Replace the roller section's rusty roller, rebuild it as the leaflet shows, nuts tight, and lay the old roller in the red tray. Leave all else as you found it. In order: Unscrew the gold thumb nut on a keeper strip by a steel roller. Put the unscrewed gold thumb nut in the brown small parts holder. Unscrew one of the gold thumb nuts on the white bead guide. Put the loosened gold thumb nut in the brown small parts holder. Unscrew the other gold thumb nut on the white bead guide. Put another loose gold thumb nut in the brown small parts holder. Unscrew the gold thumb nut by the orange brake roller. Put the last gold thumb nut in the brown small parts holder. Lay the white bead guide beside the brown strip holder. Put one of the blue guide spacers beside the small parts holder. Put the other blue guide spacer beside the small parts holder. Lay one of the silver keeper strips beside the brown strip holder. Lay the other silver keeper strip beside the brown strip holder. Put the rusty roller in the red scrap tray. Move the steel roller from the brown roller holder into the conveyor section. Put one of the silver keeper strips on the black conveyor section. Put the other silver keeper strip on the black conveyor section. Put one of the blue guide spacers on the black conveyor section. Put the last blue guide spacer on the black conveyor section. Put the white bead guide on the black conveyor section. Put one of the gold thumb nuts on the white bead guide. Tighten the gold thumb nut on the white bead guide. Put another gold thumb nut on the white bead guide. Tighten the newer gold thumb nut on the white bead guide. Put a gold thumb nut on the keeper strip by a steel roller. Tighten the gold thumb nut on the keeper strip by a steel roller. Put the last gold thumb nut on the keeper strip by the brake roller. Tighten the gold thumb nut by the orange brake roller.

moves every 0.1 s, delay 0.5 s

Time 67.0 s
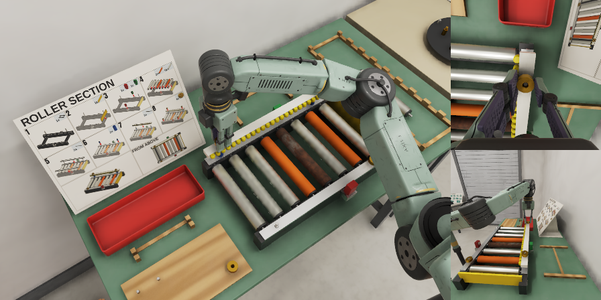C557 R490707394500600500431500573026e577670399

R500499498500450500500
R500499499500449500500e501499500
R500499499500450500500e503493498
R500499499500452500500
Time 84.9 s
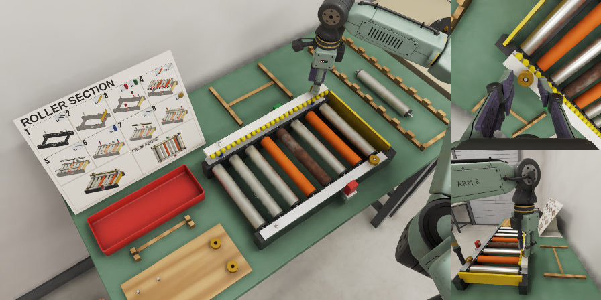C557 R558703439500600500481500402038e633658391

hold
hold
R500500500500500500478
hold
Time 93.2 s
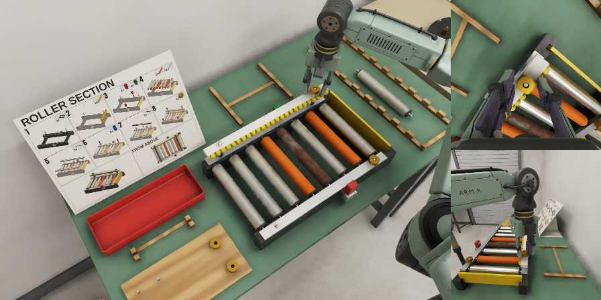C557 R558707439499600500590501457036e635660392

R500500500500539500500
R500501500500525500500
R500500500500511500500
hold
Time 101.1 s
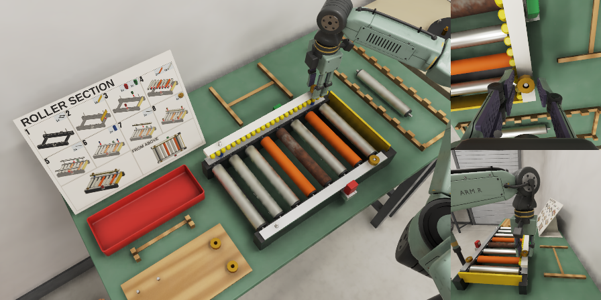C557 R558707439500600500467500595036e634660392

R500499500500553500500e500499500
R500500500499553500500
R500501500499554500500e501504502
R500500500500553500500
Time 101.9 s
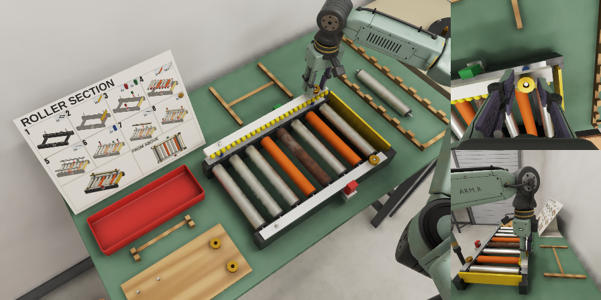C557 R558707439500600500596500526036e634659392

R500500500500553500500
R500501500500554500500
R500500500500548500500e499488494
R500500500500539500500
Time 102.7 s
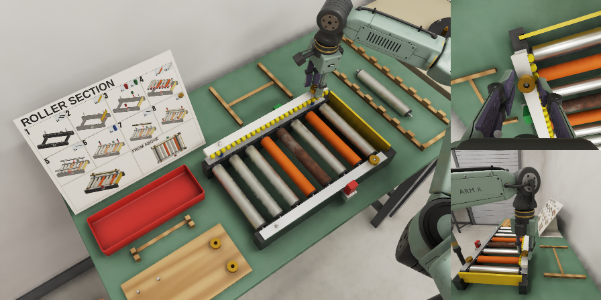C557 R558707440500600500521500402036e634659392

R500500500500500500480
hold
hold
hold
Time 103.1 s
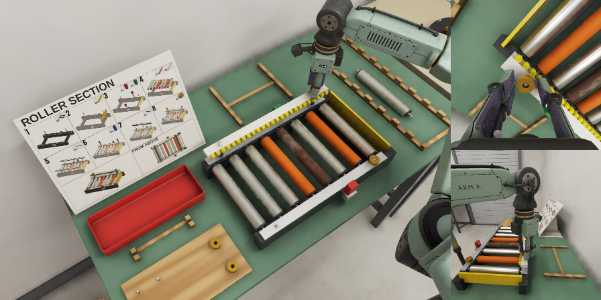C557 R558707439500600500481500402036e633656390

hold
hold
hold
hold
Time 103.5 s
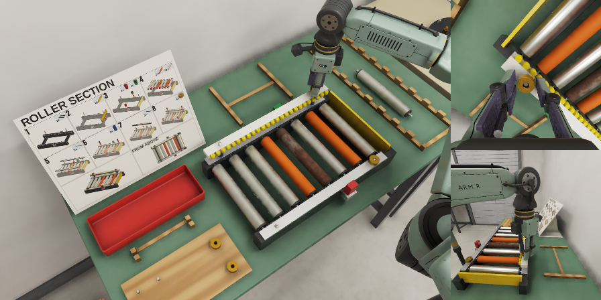C557 R558707439500600500481500402029e633656390

hold
hold
R500500501500488500500
R500500501500475500500e502506502
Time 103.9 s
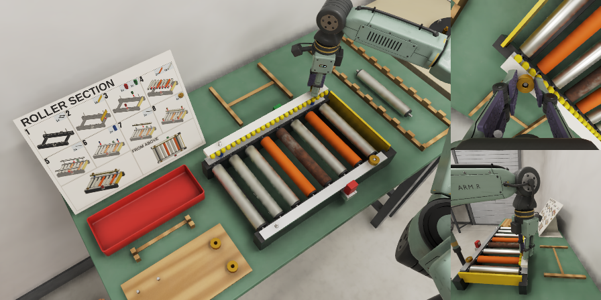C557 R558707439500600500481500402026e633656390

R500500501500464500500
R500500500500455500500e502512505
R500500501500450501500
R500500501500448501500e501513505
R500500501500449500500
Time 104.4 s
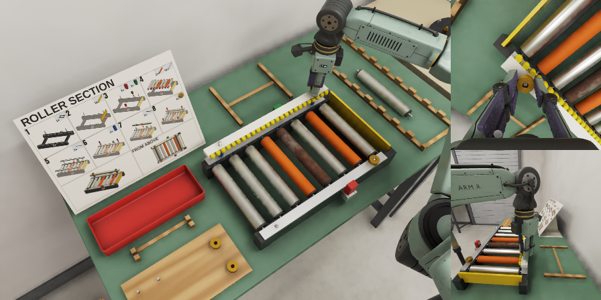C557 R558707439500600500488500401026e634656391

R500500500501450500500e500511505
R500500500500449501500
R499500500500450500500e499511504
R499499500500450500500
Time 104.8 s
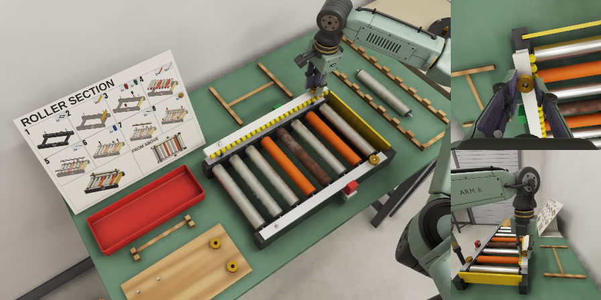C557 R558707439500600500549500413026e634661393

R499499500500450501500e500509503
R499499500500450501500e501497499
R499499500500451500500e501495499
R499500500500451500500
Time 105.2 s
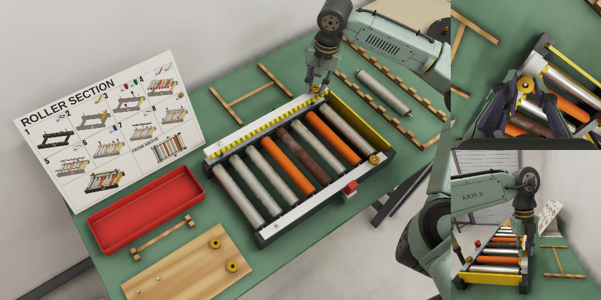C557 R559707439500600500596500471026e634667395

R499500500500449501500e500505501
R499500499500450501500e501495497
R499500499500450500500e500498499
R499500499500450500500e500505502
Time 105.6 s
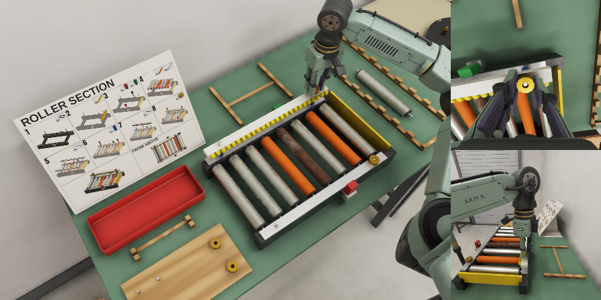C557 R559707439500600500589500546026e634669396

R500500499500450500500e501498499
R500500499500449500500e501496498
R500500499500450500500
R500500499500449500500e500501500
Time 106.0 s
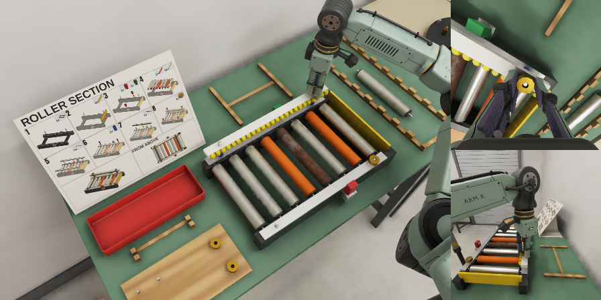C557 R559707440500600500532500595026e634669396

R500500499500450500500e501494498
R500500499500451500500
R500500499500450500500e500507502
R500500499500449500500e500497498
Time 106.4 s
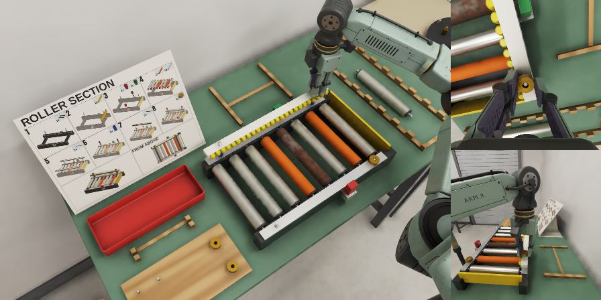C557 R558706440500600500459500591026e634668396

R500500500500451500500e501495498
R500500500500450500500
R500500500500451500500e500509503
R500500500500460500500
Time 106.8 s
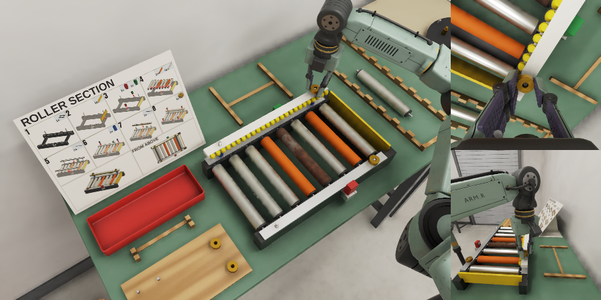C557 R558706440500600500407500537026e634669396

R500500500500470500500
R500500500500484500500
hold
hold
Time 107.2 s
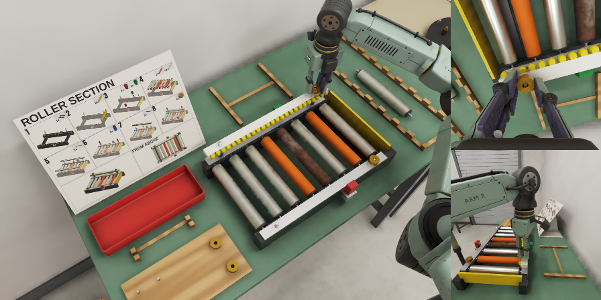C557 R558706439500600500408500462026e634670396

R500500500500500500500
hold
R500500500500500500514
R500500500500500500510
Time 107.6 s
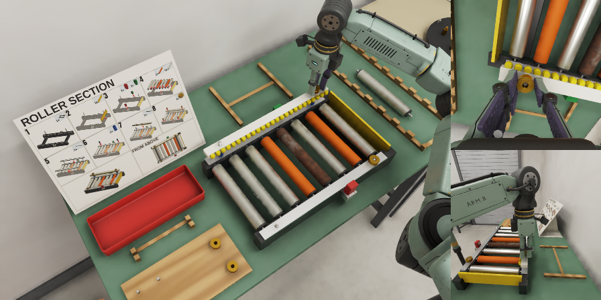C557 R558706439500600500434500425026e633673397

hold
hold
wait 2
R500500500500507500500e501495498
R500500500500519500500
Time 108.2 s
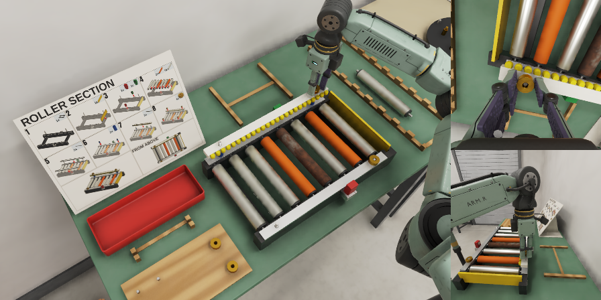C557 R558706439500600500434500425030e633673397

R501499500500532500500
R501500500500544500500e502491497
R500501500500550500500
R499500500500553500500e501488495
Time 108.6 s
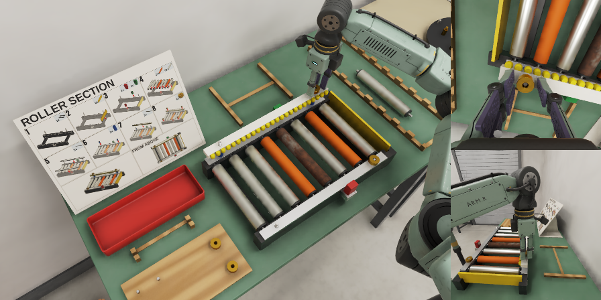C557 R558706439500600500433500426036e633673397

R500500500500554500500
R500499500500553500500e501487494
R500500500500554501500
R500499500500553500500e501486494
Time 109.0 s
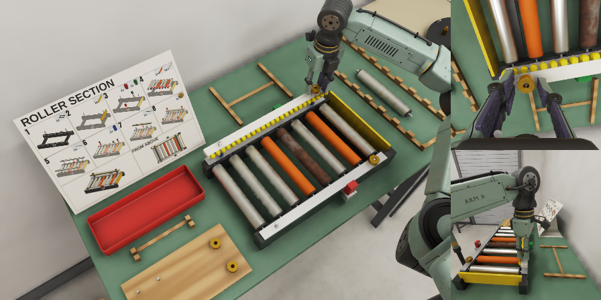C557 R558706439500600500404500471036e634670396

R500500500499553500500
R500500500500553500500e500496498
R501500500500554500500
R500499500500554500500
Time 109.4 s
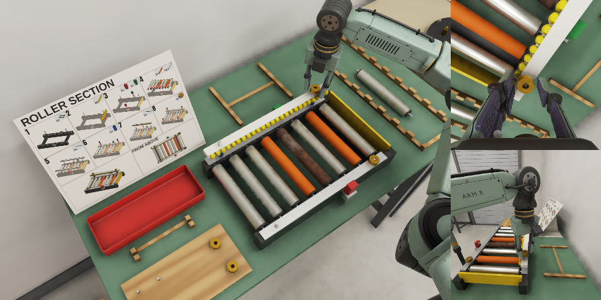C557 R558706439500600500414500551036e634664394

R500499500500554500500e500501500
R500500500500552500500
R500501501500554500500e500503502
R500500500500554500500
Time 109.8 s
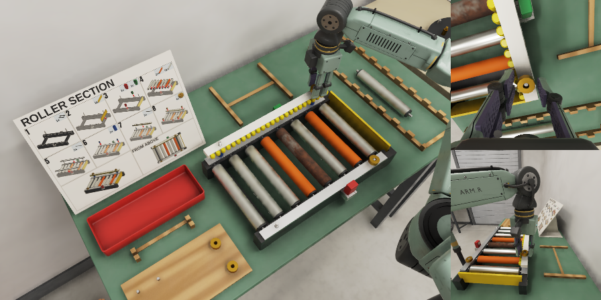C557 R558707439500600500477500597036e634660392

R500500500500553500500
R500500500500553500500e500502500
R500500500500553500500
R499501500499553500500e500503501
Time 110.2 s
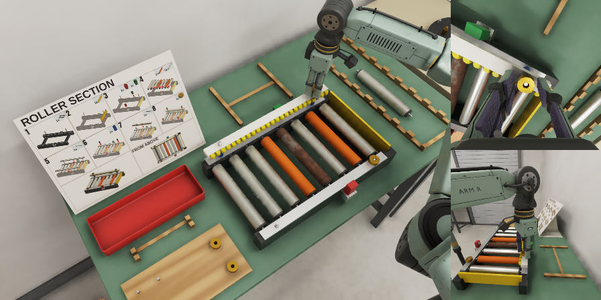C557 R558706440500600500556500583036e634660392

R499499500500554500500
R500500500500553500500e501500500
R501500500500553500500e502504501
R500501500500554500500
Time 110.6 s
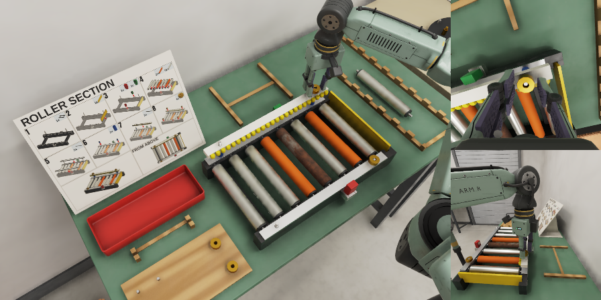C557 R558706439500600500599500517036e634660392

R500500500500554500500e500500500
R500499500500554500500
R500500500500548500500
R500500500500538500500
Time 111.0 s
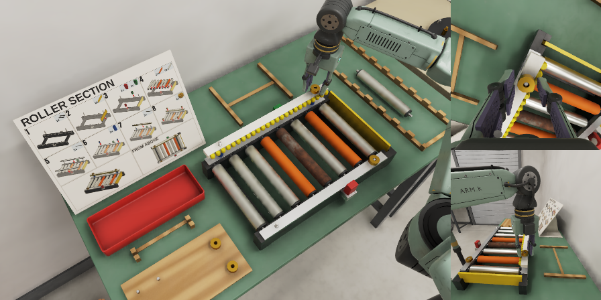C557 R558706439500600500580500440036e634659392

R500500500500525500500
R500500500500510500500
hold
hold
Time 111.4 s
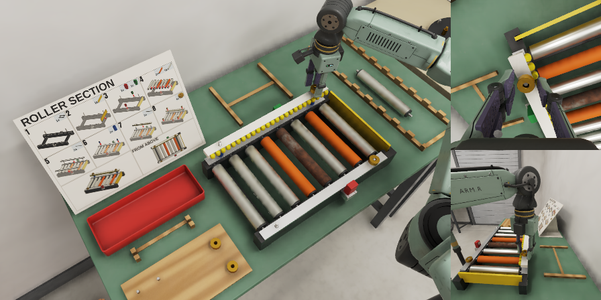C557 R558706440500600500511500401036e634659392

R500500500500500500480
hold
hold
hold
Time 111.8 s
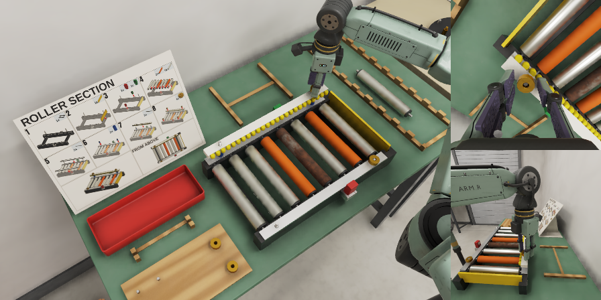C557 R558706439500600500481500402036e634657391

hold
hold
hold
hold
hold
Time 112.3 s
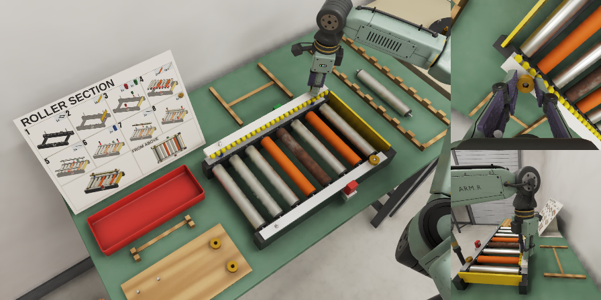C557 R558706439500600500481500402026e634657391

hold
hold
hold
R500501500
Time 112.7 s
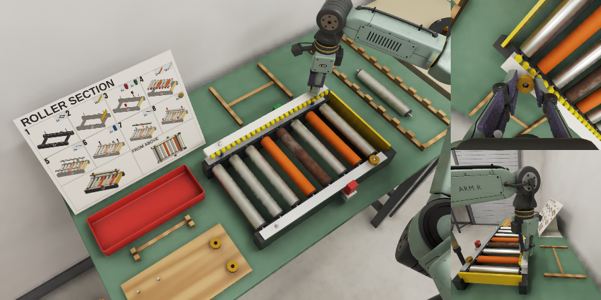C557 R558706439500600500481500402026e634657391

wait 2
R500501500500488500500
R500501500500474501500
R500501501500462501500e502510504
R500501501500453500500
R500501501500447500500e501513505
R500501501500447500500
R500500501500447500500
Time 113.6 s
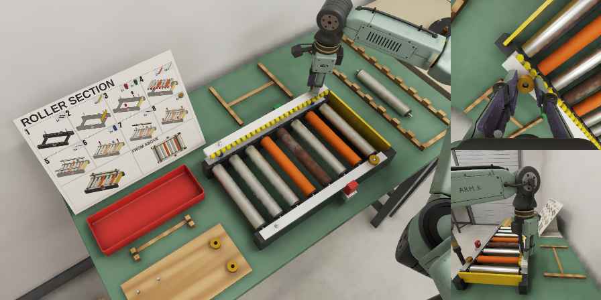C557 R558706439500600500494500400026e634658392

R500500501500447501500e500512504
R500500501500448501500
R500500501500447500500e500510504
R499500500500447501500e501500500
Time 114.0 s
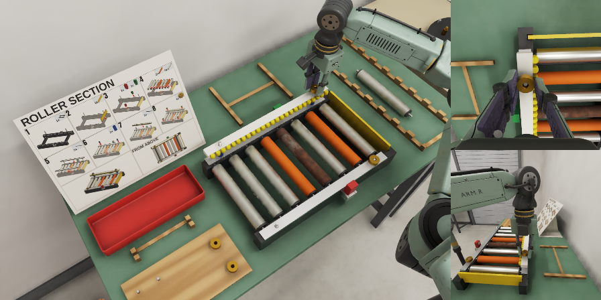C557 R558706439500600500561500421026e634663394

R499500500500447501500e501496498
R499500500500447500500
R500500500500448501500e501505501
R500500500500448501500e502495498
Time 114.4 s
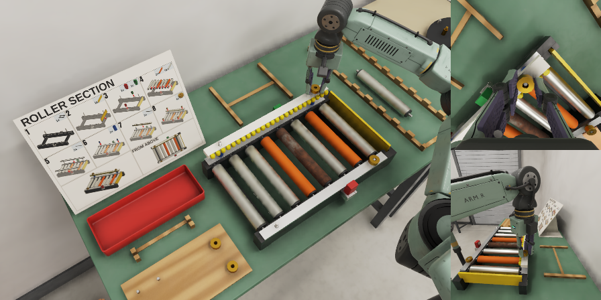C557 R558706439500600500599500488026e634669396

R500499500500448500500e501497499
R500499500500448500500
R500499500500448500500e500499499
R500499500500447500500e501494498
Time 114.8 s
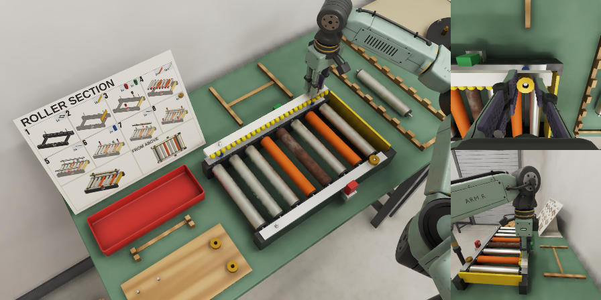C557 R558706439500600500577500564026e634670396

R500499500500447500500
R500499500500448500500e500500500
R500499500500448501500e501494497
R500499500500448501500
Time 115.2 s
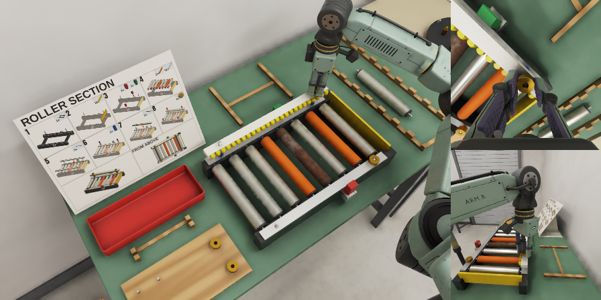C557 R558706440500600500509500600026e634670396

R500499500500448500500e500504501
R500498500500447500500e501494498
R500498500500449501500e501496498
R500498500501458500500
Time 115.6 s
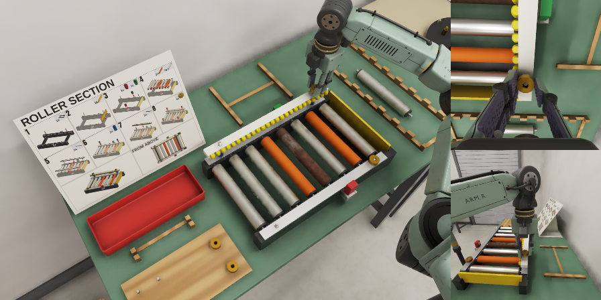C557 R558706440500600500434500576026e634669396

R500499500500469500500
R500500500500483500500
R500500500500495500500
R500500500
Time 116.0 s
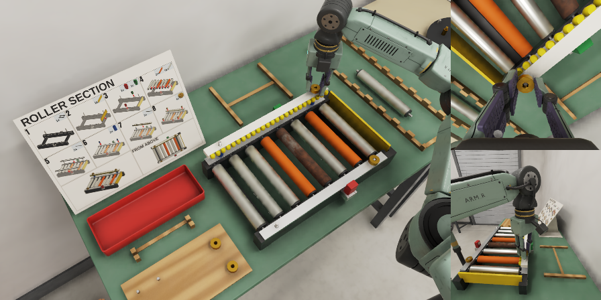C557 R558706440500600500400500506026e634669396

hold
R500499500
R500489499e498491498
R499478497500501500500
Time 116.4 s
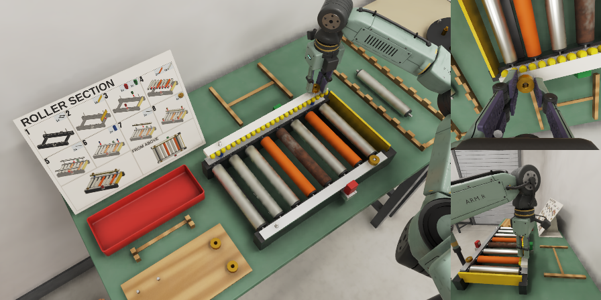C557 R558706440500600500405500468026e634671397

R492475488500506500500
R483479478500512500500
R478488469500517499500e492484497
R474496463500520500500
R472500460500521501500e492487498
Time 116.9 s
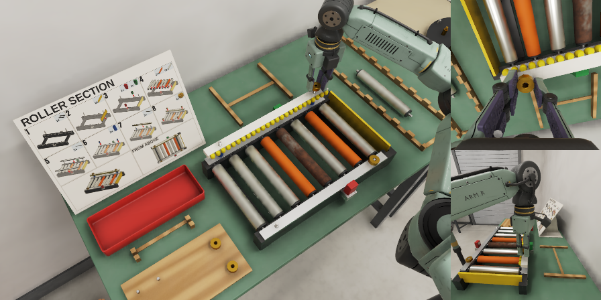C557 R558703439500600500405500468026e633669396

R471501460499521501500
R471501460499521500500e486486497
R472502461499520500500
R472501461499521500500e481497504
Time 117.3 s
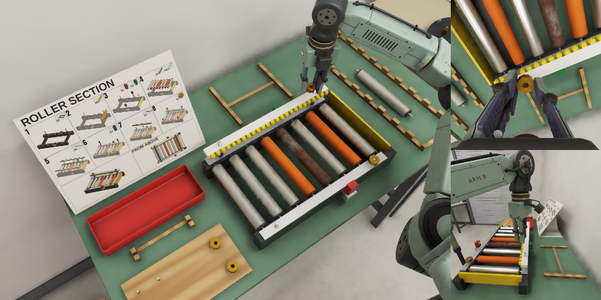C557 R551695428500600500401500488026e630663395

R471500460499522501500
R472501461500521501500e476498504
R472501459500521500500e473500505
R473501461499520500500e470502505
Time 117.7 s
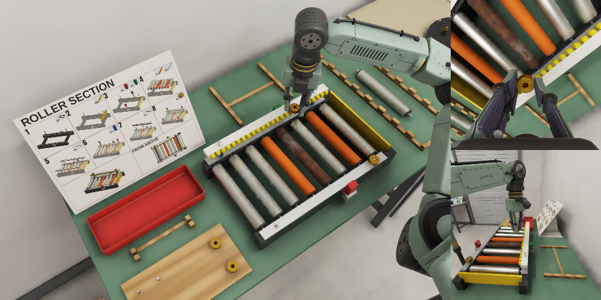C557 R538696411500600501402500520026e625657394

R473501462499521500500e469501504
R472502460500522500500e466502503
R472502460500521501500e465501500
R472502460500521501500e463502499
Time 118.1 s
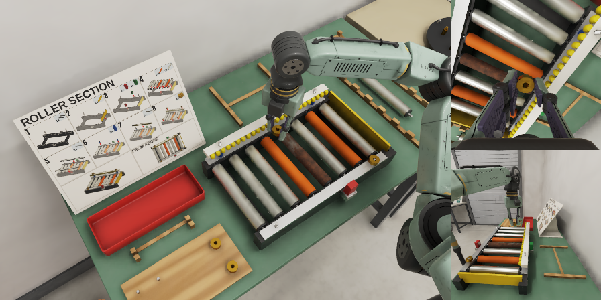C557 R526696393500600501414500550026e615655395

R472502461499522500500e461501497
R471504462499522500500e459503495
R470506461500523501500e459504493
R470508463500524501500e459506491
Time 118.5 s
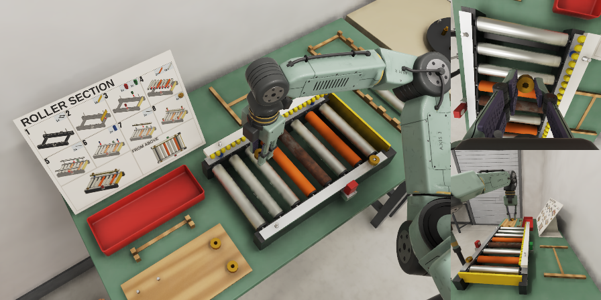C557 R513697375500600500434500575026e601655397

R471510464500525501500e460507490
R470514464500526501500
R471516465499526501500e461510486
R470517465499527501500
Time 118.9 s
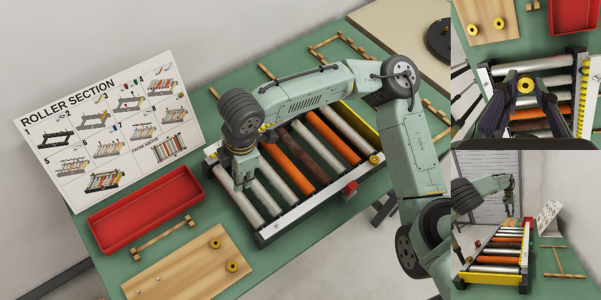C557 R501698358500600500462500593026e583656395

R472518468500526500500
R475523471500526501500e469511484
R479531475500527501500e473522489
R486541484499525501500
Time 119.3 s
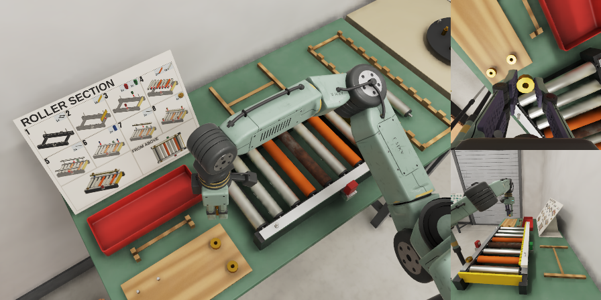C557 R488704341500600501500499600026e565657390

R494543493500520501500
R499536498500515501500
R500524500499510500500e500507503
R500512501499505500500
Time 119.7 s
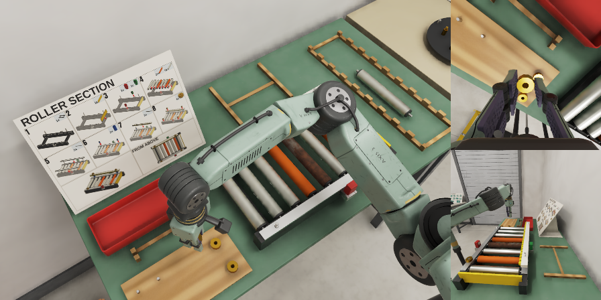C557 R476713327500600500540500592026e549662382

hold
hold
hold
R500504500
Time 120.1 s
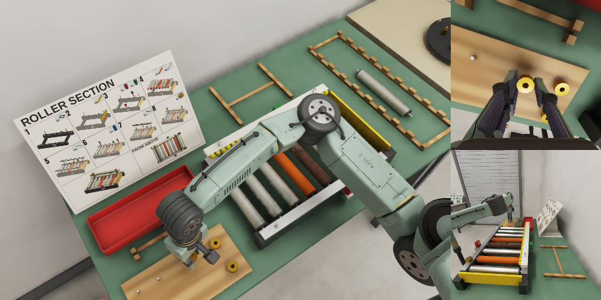C557 R473730324500600500564500577026e543670381

R500507500
R500506500
hold
hold
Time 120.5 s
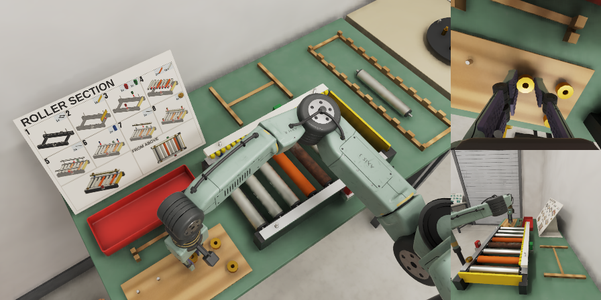C557 R473732324500600500566500575026e544671381

R500500500500500500514
R500500500500500500512
hold
hold
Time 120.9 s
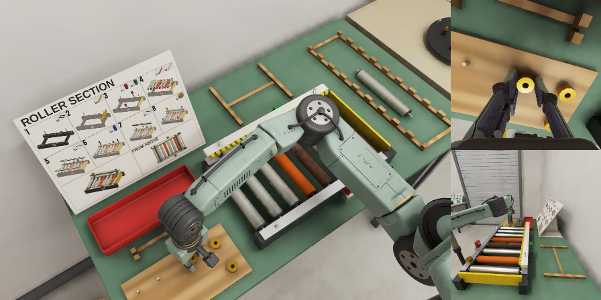C557 R473734324500600500566500576026e543672382

R500498500
R500488500500502500500
R499476500500503500500
R500464501500505500500
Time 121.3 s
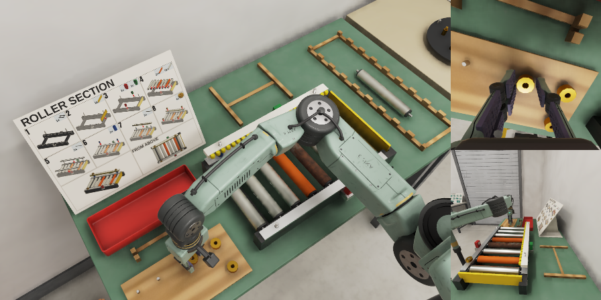C557 R473734324500600500566500576036e543672382

R504456502500508500500e507476496
R516460507500514500500
R529469513500519500500e523491514
R538481519500523499500
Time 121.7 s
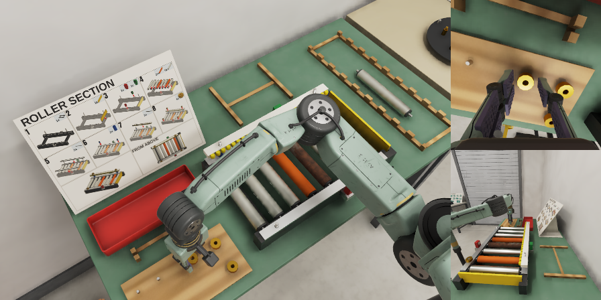C557 R473731324500600500567500574038e544671381

R542488521500525499500
R545489521500526499500
R546490521500525499500
R546491522500525499500e543504519
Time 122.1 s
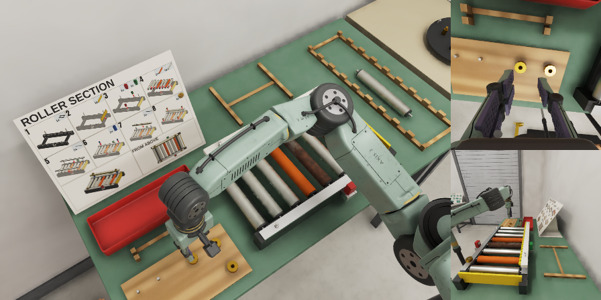C557 R478713326499600500578501562038e548662381

R545491522500526499500
R544493522499526499500
R545494523499526499500
R545496523500525499500
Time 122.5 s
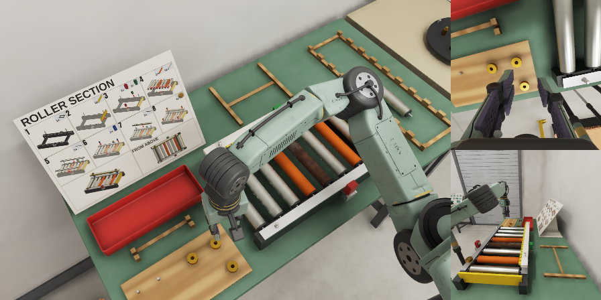C557 R496707335499600500596501529038e564659390

R543498522500524499500
R544499523499525499500e558499497
R545500524499525499500e563496490
R545501524500525499500
